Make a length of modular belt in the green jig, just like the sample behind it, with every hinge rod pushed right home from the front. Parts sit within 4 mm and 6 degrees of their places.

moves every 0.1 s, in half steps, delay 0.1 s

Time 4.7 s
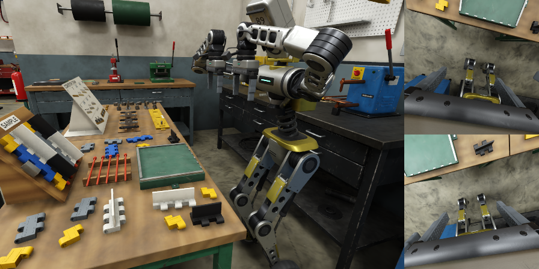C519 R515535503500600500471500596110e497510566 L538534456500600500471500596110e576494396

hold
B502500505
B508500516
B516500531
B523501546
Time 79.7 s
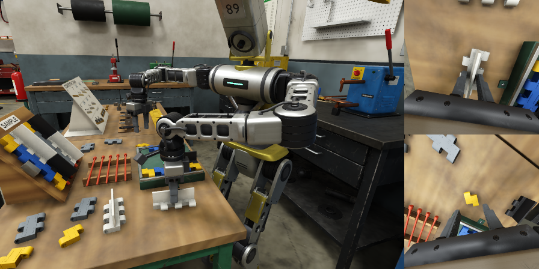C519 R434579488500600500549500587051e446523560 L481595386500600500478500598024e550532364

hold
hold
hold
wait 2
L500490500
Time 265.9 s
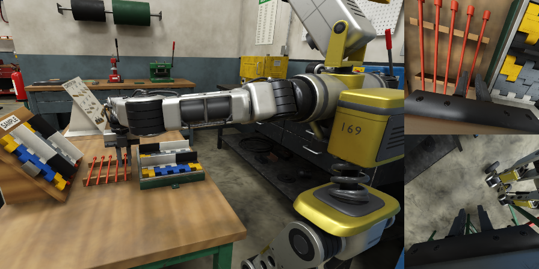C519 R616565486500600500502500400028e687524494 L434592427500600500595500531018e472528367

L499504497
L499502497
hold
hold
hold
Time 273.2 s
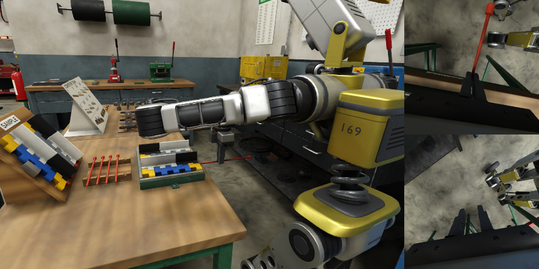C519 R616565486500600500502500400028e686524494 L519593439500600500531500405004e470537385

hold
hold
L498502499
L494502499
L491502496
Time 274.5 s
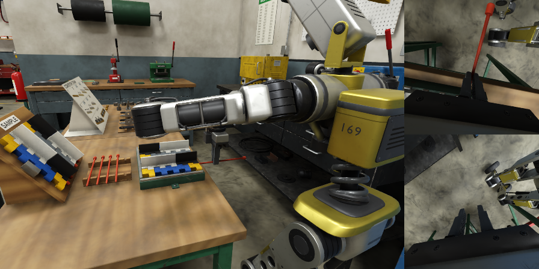C519 R616565486500600500502500400028e686524494 L514593437500600500531500405004e470535380

L491500496
L488500497
L488500497
L491500496
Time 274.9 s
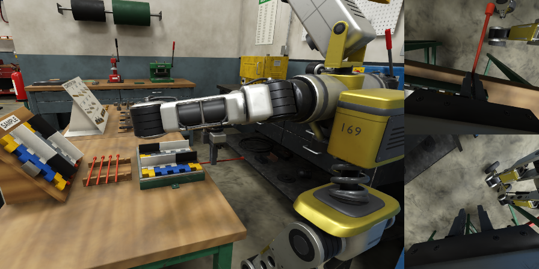C519 R616565486500600500502500400028e686524494 L511593437500600500531500405004e470534378

L493500497
L490500498
L488500497
L491500496
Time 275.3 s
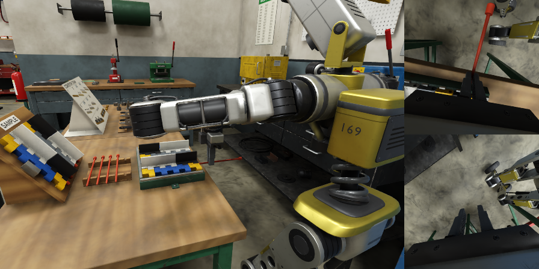C519 R616565486500600500502500400028e686524494 L509593436500600500531500405004e470533376

L491500496
L490500498
L490500498
L490500498
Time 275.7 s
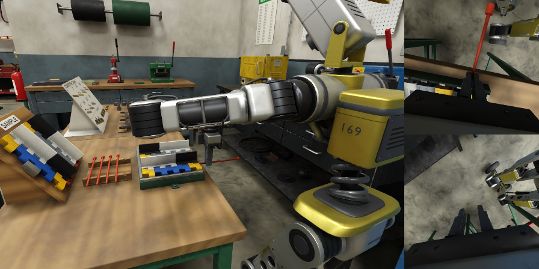C519 R616565486500600500502500400028e686524494 L507593435500600500531500405004e471532373

L490500498
L491500496
L491500496
L491500496
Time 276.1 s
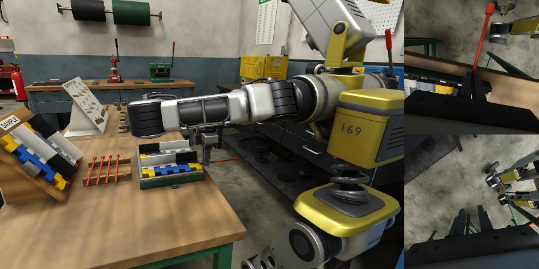C519 R616565486500600500502500400028e686524494 L505593434500600499531500405004e471531371

L490500498
L492500499
hold
hold
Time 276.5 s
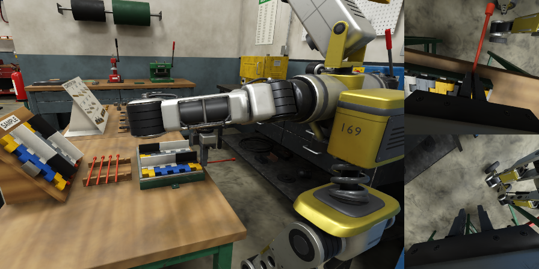C519 R616565486500600500502500400028e686524494 L503593434500600500530500405004e471531370

hold
L500500500500500500518
hold
hold
hold
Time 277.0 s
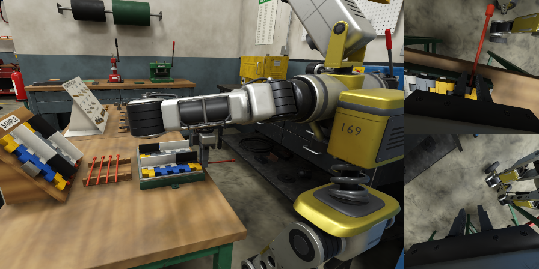C519 R616565486500600500502500400028e686524494 L503593434500600500530500405022e471531370

L505500502
L515502505
L529502509
L543500513
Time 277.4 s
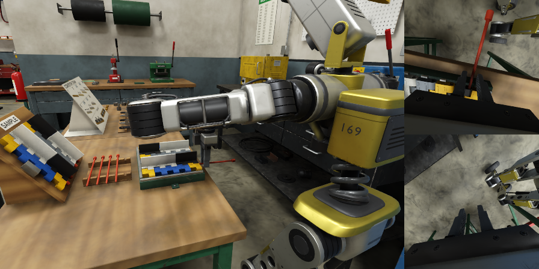C519 R616565486500600500502500400028e686524494 L505593435500600500531500405022e471531371

L557500519
L571500523e497522573
L579500525
L579500525
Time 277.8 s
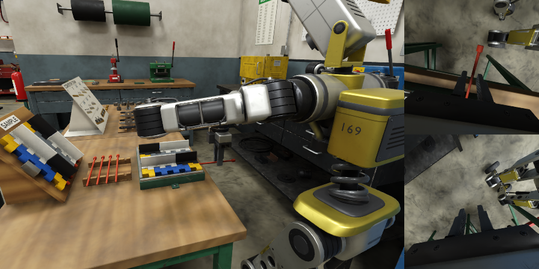C519 R616565486500600500502500400028e686524494 L521593440499600500531500405022e471537389

L571502523
L562500519
L546500514
L528500511
